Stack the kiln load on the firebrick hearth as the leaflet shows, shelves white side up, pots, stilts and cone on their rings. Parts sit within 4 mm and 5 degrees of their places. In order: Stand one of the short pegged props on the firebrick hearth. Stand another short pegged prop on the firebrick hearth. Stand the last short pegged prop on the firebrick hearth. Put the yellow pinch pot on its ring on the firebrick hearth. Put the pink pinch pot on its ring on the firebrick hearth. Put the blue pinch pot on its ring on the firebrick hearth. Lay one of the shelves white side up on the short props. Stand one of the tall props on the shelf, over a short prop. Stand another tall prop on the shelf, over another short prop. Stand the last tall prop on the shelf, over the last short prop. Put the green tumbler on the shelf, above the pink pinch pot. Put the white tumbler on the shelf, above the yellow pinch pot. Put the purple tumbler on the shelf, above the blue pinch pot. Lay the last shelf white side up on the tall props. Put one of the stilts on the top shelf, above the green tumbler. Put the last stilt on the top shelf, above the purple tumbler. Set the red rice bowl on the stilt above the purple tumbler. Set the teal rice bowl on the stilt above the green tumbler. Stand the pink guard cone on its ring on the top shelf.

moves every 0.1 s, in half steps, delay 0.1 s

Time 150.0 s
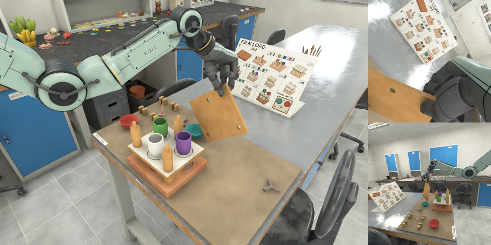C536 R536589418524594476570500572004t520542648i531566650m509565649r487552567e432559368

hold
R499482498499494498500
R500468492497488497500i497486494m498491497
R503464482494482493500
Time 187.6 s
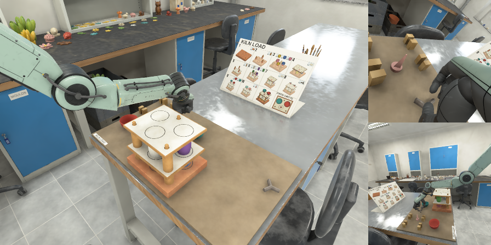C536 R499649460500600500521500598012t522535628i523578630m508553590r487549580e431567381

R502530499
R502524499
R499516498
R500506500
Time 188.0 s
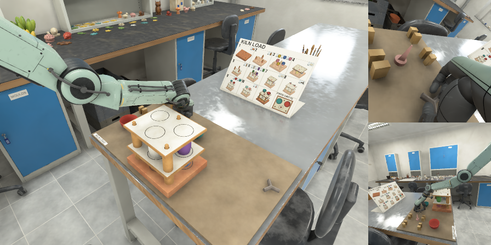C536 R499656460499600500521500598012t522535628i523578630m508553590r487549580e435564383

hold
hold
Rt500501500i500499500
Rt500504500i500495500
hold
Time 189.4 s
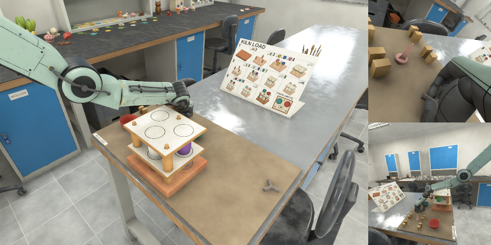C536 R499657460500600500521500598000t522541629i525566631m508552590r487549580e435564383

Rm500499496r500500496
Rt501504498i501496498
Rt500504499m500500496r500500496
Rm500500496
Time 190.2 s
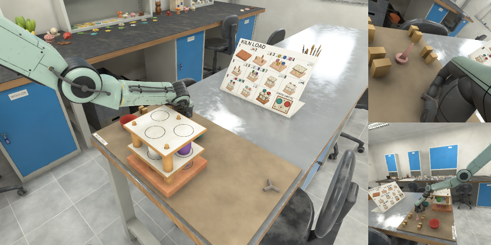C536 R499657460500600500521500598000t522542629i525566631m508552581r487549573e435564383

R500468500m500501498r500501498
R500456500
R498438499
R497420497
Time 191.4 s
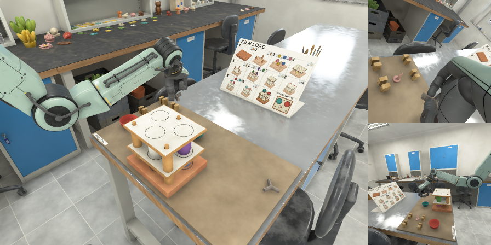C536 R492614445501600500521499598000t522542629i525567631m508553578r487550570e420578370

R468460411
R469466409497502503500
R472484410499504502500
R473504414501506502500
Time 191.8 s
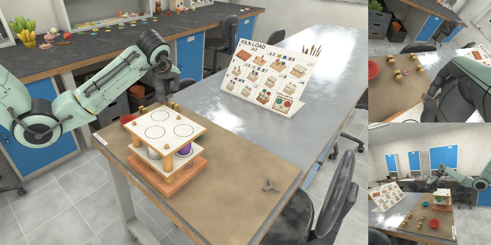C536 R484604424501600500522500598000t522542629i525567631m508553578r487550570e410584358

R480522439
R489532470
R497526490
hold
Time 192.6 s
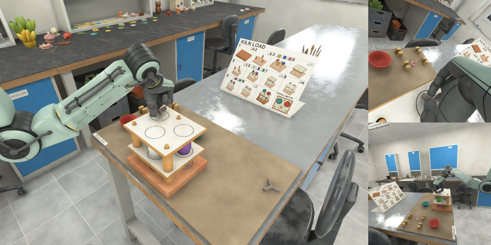C536 R480609412500600500524500597000t522542629i525567631m508553578r487550570e404586353

R500502500502502501500
R502506499504502501500
R502506499506500500500
R500506500506500500500
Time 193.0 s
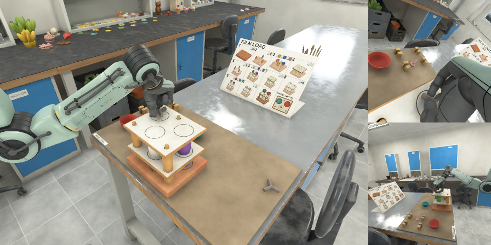C536 R481610413500600502525498597000t522542629i525567631m508553578r487550570e404586353

R500506500506500500500
R500506500506500500500
R500510500
R500512500t501503499i500497499
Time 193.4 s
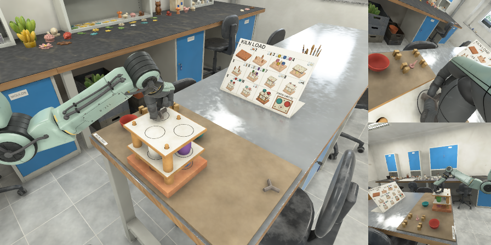C536 R480611413499600507525494597000t522542629i525567631m508553578r487550570e402586352

R500508500t500501500i500499500
Rt500499500i500501500
hold
Rt500498500i500501500
Ri500501500
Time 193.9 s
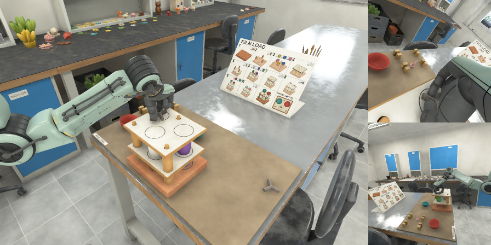C536 R480612413500600507525494597000t522541628i525568631m508553578r487550570e402586352

Rt500496500i500503499
Rt500492501i499510500m500499503r500499503
Rt500489501i498511500m500499507r500499506
Rt500489501i498507500m500499508r500499507
Rt500491501m500500507r500499506
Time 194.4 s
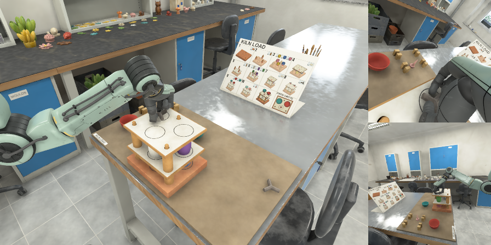C536 R480612413500600507525494597012t522534628i524578631m508552583r487549574e402586352

Rm500501505r500499504
Rt500497500
Rt500499500r500500502
Rr500500501
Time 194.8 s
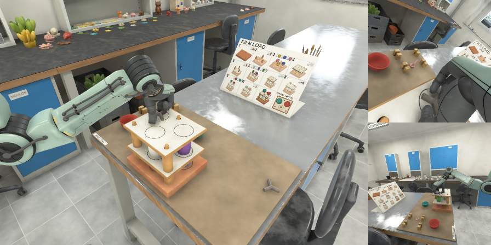C536 R480612413499600507525494597018t522528628i523579630m508553589r487548579e402586352

Rt500501500
Rt500501500
Rt500502500
Rt500502500
Rt500502500
Rt500502501
hold
Rt500501502
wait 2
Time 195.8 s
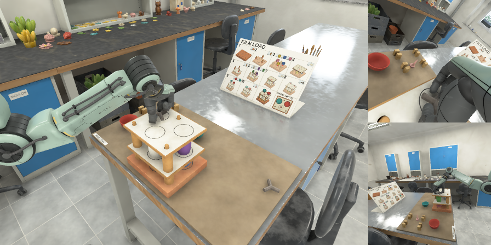C536 R480612413500600507525494597014t522533628i523579630m508553589r487548580e402586352

hold
R499486502
R500466500t500502500
R507446496499504498500i500498499r500500499
R520438490499512498500t501504498i501496499m500500496r500500497
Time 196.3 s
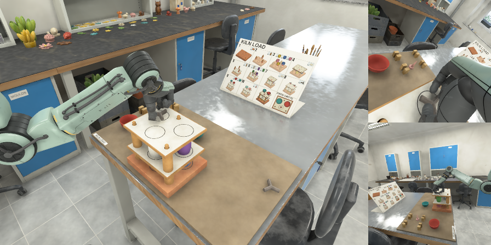C536 R480609413500600507525494597014t522533629i523579630m508553589r487548580e403586352

R545450476498522501500t500501500i500500501m500500501r500500501
R569464465498530501500i500501501m500500501r500500501
R581474464496534499500
R584478465496534499500t500499500
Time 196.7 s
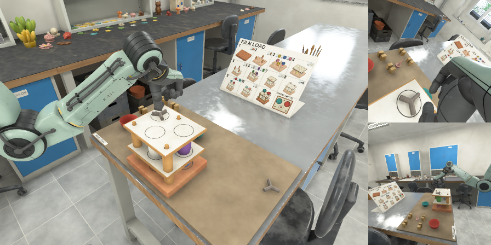C536 R490598408501600506540494592011t522535629i523577631m508553589r487548579e410584353

R584480467496534499500
R588482466496536499500
R591488469496536501500
R595492470496534501500
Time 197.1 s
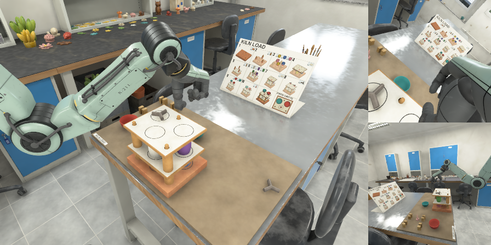C536 R511593399501600502566498575012t522535629i523578631m508553589r487548580e424578354

R600496471496534501500
R600500473496536501500
R596504472498536501500
R593508471498534499500
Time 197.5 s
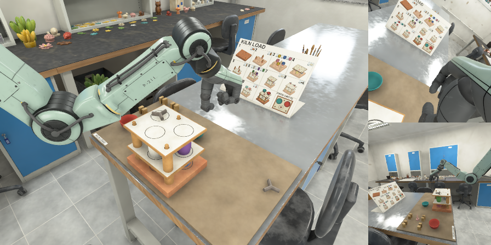C536 R531592393498600500581501558012t522535629i523578631m508553589r487548580e434573356

R590512467498534499500
R586516466499536498500
R581520464499536496500
R577522463499536496500
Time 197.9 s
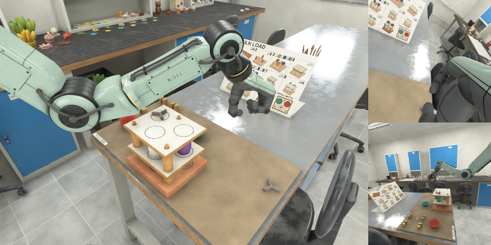C536 R551595386497600500594503534012t522535629i523578631m508553589r487548580e446564356

R574526460499536496500
R569530459498534494500
R562538461498532494500
R553544468499528496500
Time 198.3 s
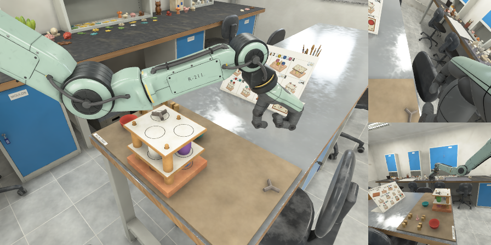C536 R569601376498600500600502505012t522535629i523578631m508553589r487548580e457553356

R536542479499520496500
R516536489499510496500
R503524497499504496500
hold
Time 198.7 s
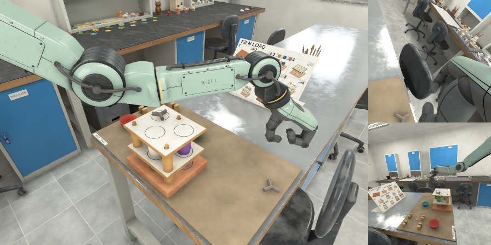C536 R576610371499600500600501492012t522535629i523578631m508553589r487548580e461549356

hold
hold
hold
R501506502
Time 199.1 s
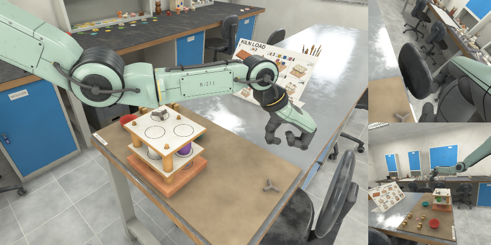C536 R576610371500600500600500492012t522535629i523578631m508553589r487548580e460549356

R498518501e500518500
R498530501e498536499
R500542500e500542500
R502548501e502540499
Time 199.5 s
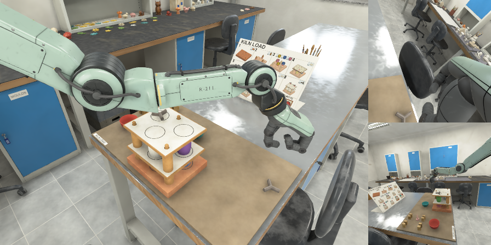C536 R575614371500600500600500492012t522534629i523578631m508553589r487548580e460553356

R500552500e500542500
R498546501e499542498
R500538500e499540498
R500538500e500542500
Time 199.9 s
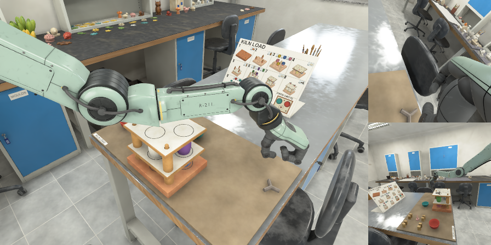C536 R576626372500600500600500492012t522534629i523578631m508553589r487548580e460564356

R500540500e499544498
R500542500e499544498
R500544500e500542500
R500542500e500542500
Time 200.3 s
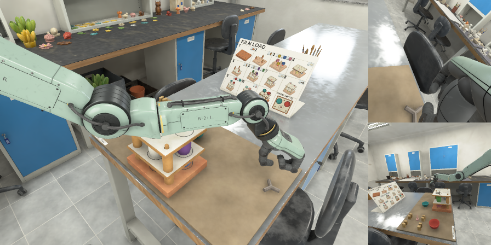C536 R576634372500600500600500492012t522535629i523578631m508553589r487548580e460571356

R500540500e500544500
R498542501e499544498
R498538501e498542499
R500528500e499540498
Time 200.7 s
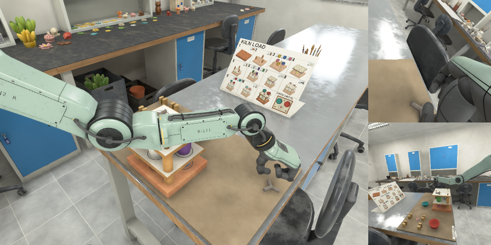C536 R576644371500600500600500492012t522535629i523578631m508553589r487548580e460581356

R500516500e500528500
hold
hold
hold
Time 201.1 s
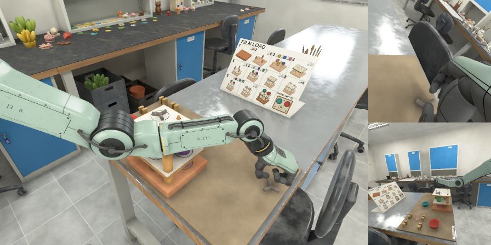C536 R576648372500600500600500492012t522534629i523578631m508553589r487548580e460587356

hold
hold
R500498500
R500488500e500488500
R500474500e500472500
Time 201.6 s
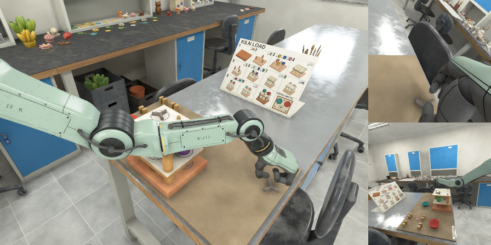C536 R576647371500600500600500492012t522535629i523578631m508553589r487548580e460586356

R500462500e500462500
R498454501e499462498
R498450501e499462498
R500456500e500460500
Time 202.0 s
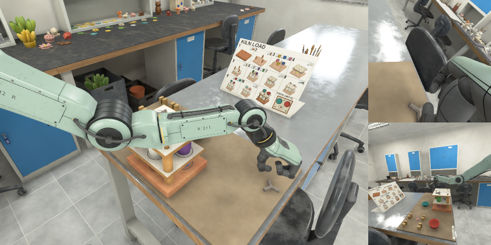C536 R576638372500600500600500492012t522535629i523578631m508553589r487548580e460580356

R500462500e500460500
R500462500e500460500
R500460500e500460500
R500460500e500460500
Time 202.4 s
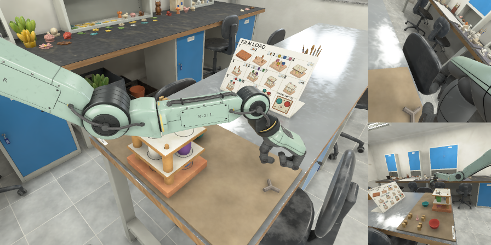C536 R576629371500600500600500492012t522535629i523578631m508553589r487548580e460571356

R500460500e500460500
R500462500e500460500
R500462500e500460500
R500462500e500460500
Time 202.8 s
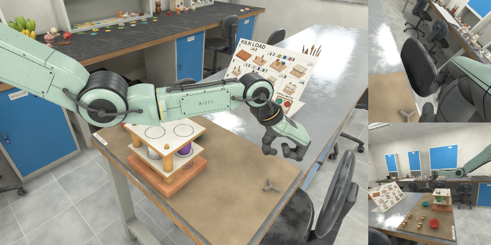C536 R576620371500600500600500492012t522535629i523578631m508553589r487548580e460562356

R500462500e500460500
R498464501e500462500
R498470501e500462500
R500482500e500468500
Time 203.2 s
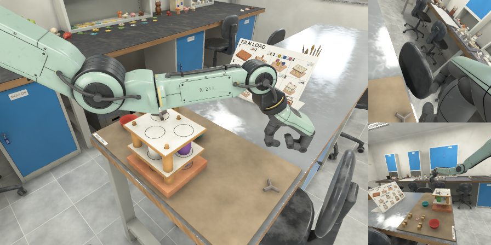C536 R576611372500600500600500492012t522535629i523578631m508553589r487548580e460551356

R500492500
R500498500
hold
hold
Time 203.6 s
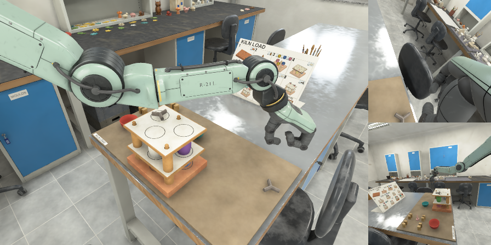C536 R576610371500600500600500492012t522535629i523578631m508553589r487548580e460549356

hold
R493480504
R482464511499498502500
R460460526497494503500
R439462541495490506500
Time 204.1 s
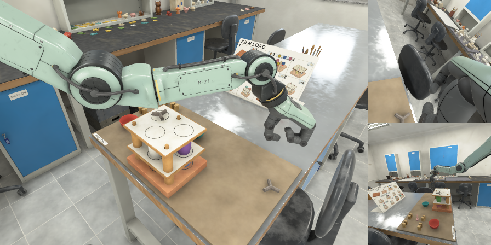C536 R574606373499600499600500492012t522534629i523578631m508553589r487548580e459551357

R423470550493488506500
R412474557493486506500
R409480552497482503500
R409480545502478499500
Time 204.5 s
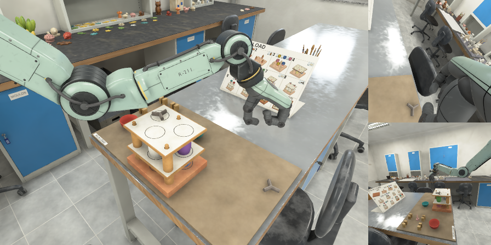C536 R555598384498600495600503503012t522534629i523578631m508553589r487548580e444564361

R405486538505476496500
R398492530507478494500
R391500528507482496500
R392506530504484501500
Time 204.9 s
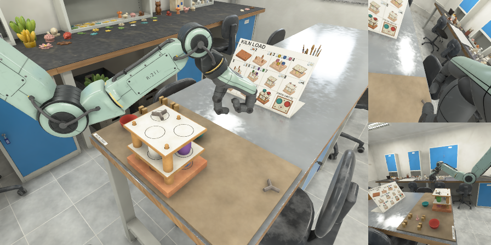C536 R537595391503600498598498518012t522534629i523578631m508553589r487548580e431574360

R395510533503488503500
R395510533501490504500
R397512532501490504500
R397512534499492504500
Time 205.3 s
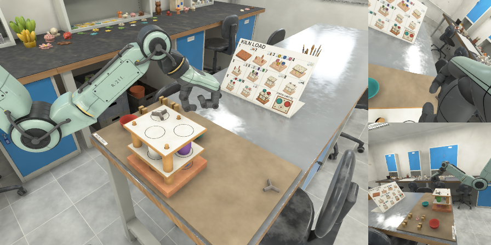C536 R510597399504600500596496528012t522534629i523578631m508553589r487548580e410584357

R399514534500494506500
R403516533500494506500
R424518524499494504500
R451520517
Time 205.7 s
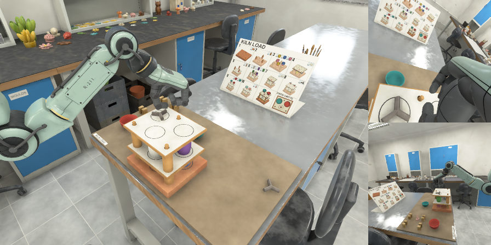C536 R491600405502600500595498532012t522534629i523578631m508553589r487548580e399587355

R474518510
R491508505501498502500
hold
hold
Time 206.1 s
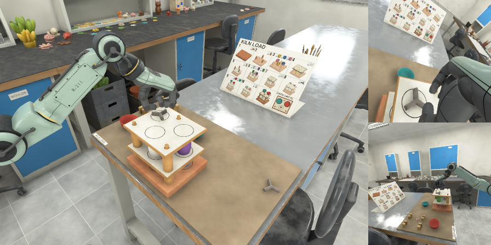C536 R484603408501600500594499534012t522534629i523578631m508553589r487548580e394588353

R500502500
R500514500499500502500
R500528500
R500536500
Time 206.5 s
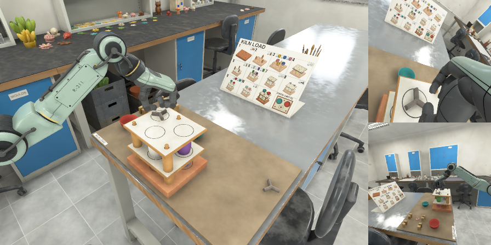C536 R484605408500600500594500534012t522534629i523578631m508553589r487548580e393588352

R500536500
R500528500
R500516500
R500508500
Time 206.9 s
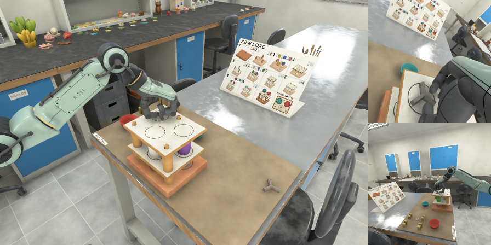C536 R484611408499600500594501534012t522534629i523578631m508553589r487548580e391588351

hold
hold
Rt500502500i500498500
Rt500505500i500495500
hold
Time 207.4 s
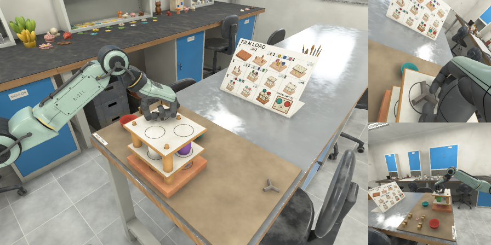C536 R484612408500600500594501534009t522536629i524576631m508553589r487548580e391588351

Ri501495500
Ri501495500
Rt500501500i501495500
Rt500501500i500495500
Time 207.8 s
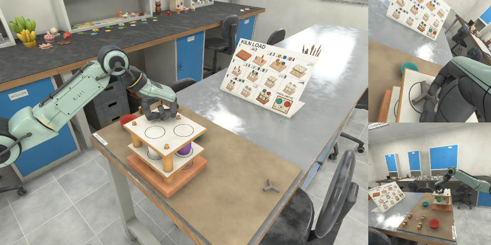C536 R484612408500600500594501534002t522540629i525570631m508553589r487548580e391588351

Rt500503500i500495500
Rt500504500i500495500
Rt500500499i500500499
Rt500502498i500498498m500500498r500500498
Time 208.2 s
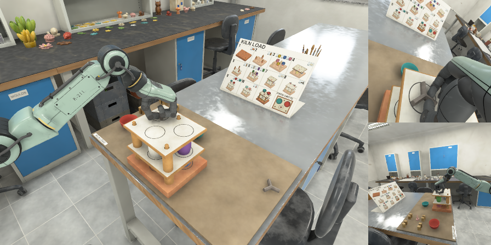C536 R484612408500600500594500534000t522541629i525566631m508553589r487548580e391588351

Rt501503498m500499496r500500496
Rt501504499i501496499
Rm500500496r500500496
Rm500500496r500500497
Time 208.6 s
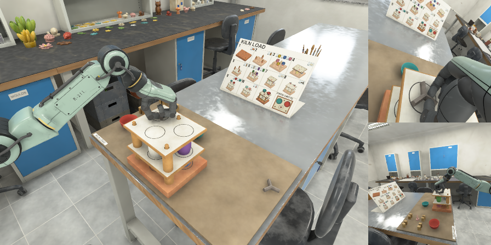C536 R484612408499600500594501534000t523541628i525566630m508552586r487548576e391588351

Rm500500496r500500497
Rt500504498m500500496r500501497
R500498500m500500496r500501497
R500490500
